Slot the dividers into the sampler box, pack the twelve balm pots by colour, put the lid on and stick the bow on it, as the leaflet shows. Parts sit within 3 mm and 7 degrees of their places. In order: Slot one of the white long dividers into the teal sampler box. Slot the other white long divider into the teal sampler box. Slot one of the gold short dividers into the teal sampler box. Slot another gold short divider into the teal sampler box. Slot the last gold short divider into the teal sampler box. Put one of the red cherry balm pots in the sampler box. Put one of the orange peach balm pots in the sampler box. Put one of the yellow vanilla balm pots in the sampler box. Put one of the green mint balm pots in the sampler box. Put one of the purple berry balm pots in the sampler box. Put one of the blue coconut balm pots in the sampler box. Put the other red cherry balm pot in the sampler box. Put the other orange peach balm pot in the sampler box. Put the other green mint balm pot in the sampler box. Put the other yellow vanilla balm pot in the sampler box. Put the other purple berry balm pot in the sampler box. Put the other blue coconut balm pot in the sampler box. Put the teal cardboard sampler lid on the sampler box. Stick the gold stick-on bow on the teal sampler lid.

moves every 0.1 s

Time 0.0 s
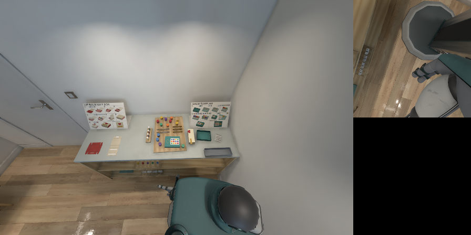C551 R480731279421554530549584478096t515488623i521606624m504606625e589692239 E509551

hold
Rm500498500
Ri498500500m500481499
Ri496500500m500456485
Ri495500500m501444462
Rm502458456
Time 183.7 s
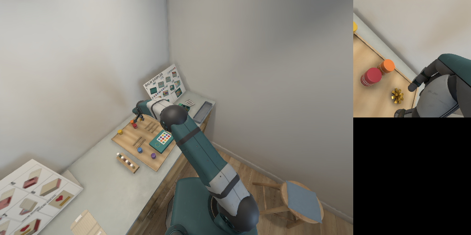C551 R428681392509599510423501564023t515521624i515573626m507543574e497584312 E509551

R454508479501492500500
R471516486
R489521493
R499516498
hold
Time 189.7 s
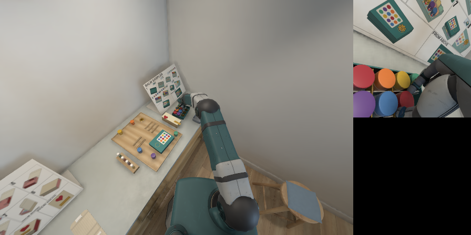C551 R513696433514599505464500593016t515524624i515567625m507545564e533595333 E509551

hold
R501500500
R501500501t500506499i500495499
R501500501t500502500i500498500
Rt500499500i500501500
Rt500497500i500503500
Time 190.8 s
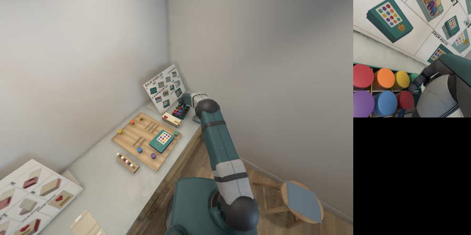C551 R513696434514599505464500593022t515520625i515572626m507544568e533595333 E509551

R500486500m499500506
R499472499t500498500i500503500m499500505
R490463496500498500500m500500502
R478463491499497500500m500500502
R463476486499495500500
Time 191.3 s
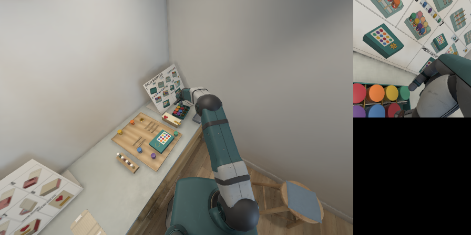C551 R507681431514599505461500592025t515519625i515575626m506543574e532586329 E509551

R452491482499493500500
R446500480500492500500
R444500480500492501500
R446500480500492501500
R445501479499492501500
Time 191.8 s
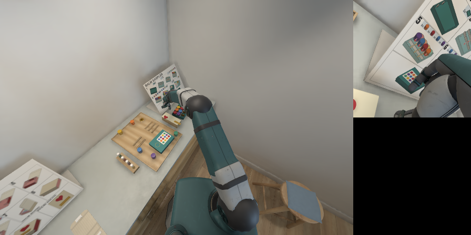C551 R481681422512599507448500585025t515519625i515575626m506543574e521583325 E509551

R444501479499492501500
R443500478500492501500
R443499478500492501500
R444499479500492501500
R444500479500492501500
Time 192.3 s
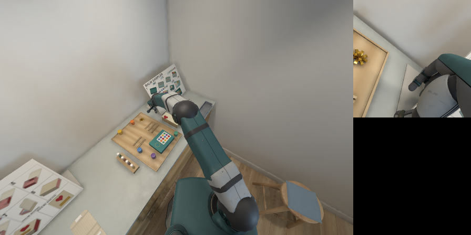C551 R452681412510599508436500577025t515519625i515575626m506543574e509586321 E509551

R444500479499492500500
R444499479499492500500
R444500479500492501500
R444501479500493501500
R445501479500493501500
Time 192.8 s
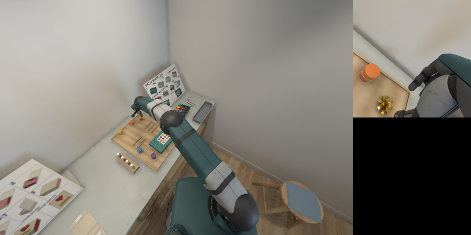C551 R424681402508599508426501568025t515519625i515575626m506543574e497595317 E509551

R448504480500494501500
R455509482500494501500
R472516489
R489520496
R498515499
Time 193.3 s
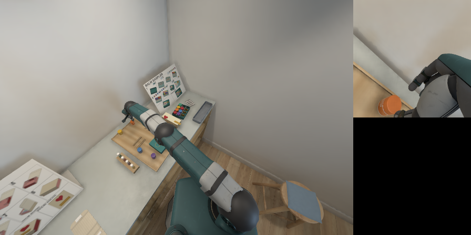C551 R409688396507599508422500563025t515519625i515575626m506543574e489613314 E509551

hold
hold
hold
R501507501
R502513500
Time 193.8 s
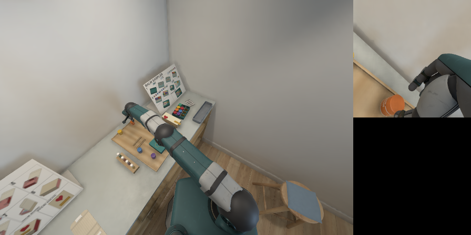C551 R409690396507599508422500563025t515519625i515575626m506543574e489614314 E509551

R502516500
R500512500t500506500i500494500
R500509500
R500505500t500506500i500493500
Rt500505500i500493500
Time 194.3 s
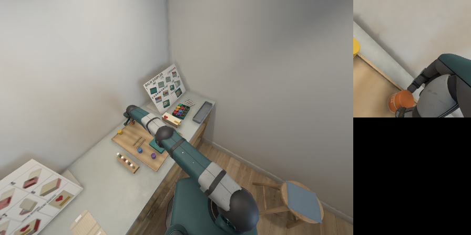C551 R409695396507599508422500563017t515524625i515569626m506543574e489619314 E509551

Rt500505500i500493500
Rt500502499i500496499
R500500500t501506498i501493497m500500497
Rt501507498
R500497500t501509498i501492498m500500497
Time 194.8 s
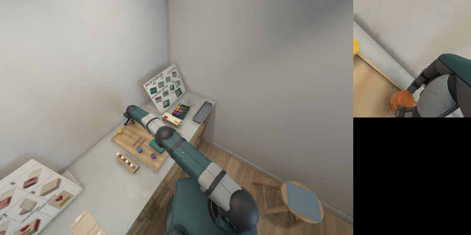C551 R409695396507599508422500563016t515525624i515567625m506543572e489619314 E509551

R500483500m500500497
R502468501
R514460505500502500500m500500497
R528465511500504500500
R542478518500507500500m500500497
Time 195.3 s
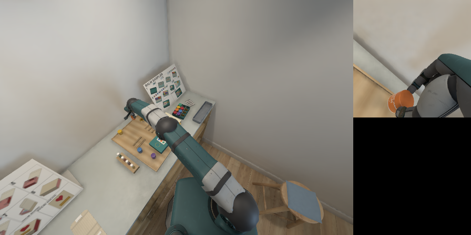C551 R416680399506599508424499566015t515525624i515567625m506544568e491603315 E509551

R550492522499508500500
R555499524499509500500
R556500525500508499500t500508499m500501498
R557500524500508499500
R557500524500509500500
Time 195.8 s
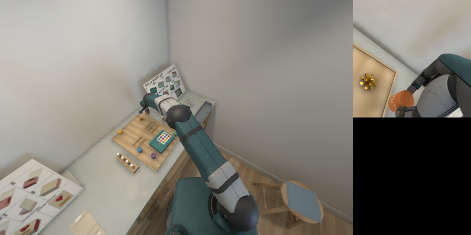C551 R441679409508599507434500575016t515525624i515567625m506544565e503590319 E509551

R557499525500509500500
R557500525500509500500
R557500525500509500500
R557500524500509500500
R557499524500509500500
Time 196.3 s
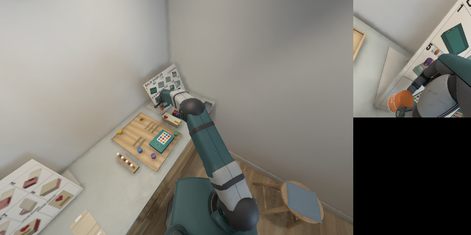C551 R472679422509599506449499586016t515525625i515567625m506545565e515586324 E509551

R557500524500509500500
R557500524499509500500
R556500525499509500500
R556499525500509500500
R557501524500509500500
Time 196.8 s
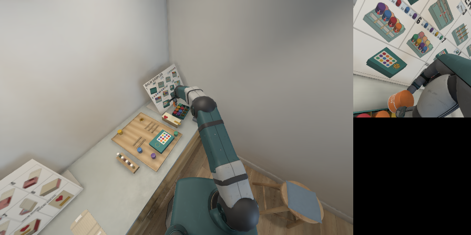C551 R500679434510599503464500593016t515525625i515567625m506545565e527588329 E509551

R557502523500509500500
R552504521500508500500
R534513514
R515520506501502500500
R503517501
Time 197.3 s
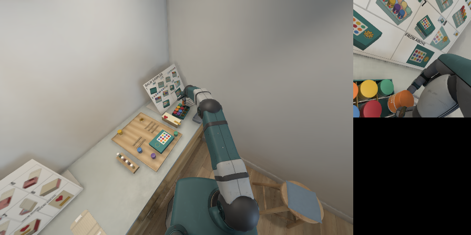C551 R518685441510599503473500596016t515525625i515567625m506545565e536596333 E509551

hold
hold
hold
R500500500
hold
R500501500500499499500
